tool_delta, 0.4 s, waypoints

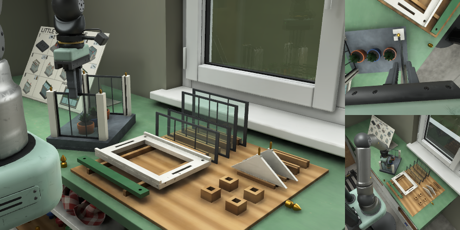R -257 270 988, 0 100 0, -20 0 -98, 18. Camera 1209, 0 32 95, 100 0 0

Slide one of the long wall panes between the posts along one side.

R551482460500500511505
